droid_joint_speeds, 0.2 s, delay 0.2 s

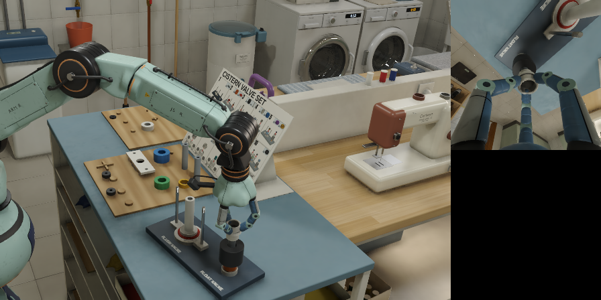R joints 42 43 62 12 70 -76, 489 -398 161, 9 9 -99, 86 50 12, 23, tips 0 -16 144, 20 11 147, -17 11 146. Torso joints 300. Base. Camera -4 -1266 902, 41 78 -48, 90 -43 6

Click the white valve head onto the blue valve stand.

[0.00, 0.01, 0.02, 0.00, -0.02, -0.01, 0.94, 0.000, 0.000, 0.000, 0.000, 0.000, 0.000, 0.000, 0.000, 0.000, 0.000, 0.000, 0.000, 0.00]
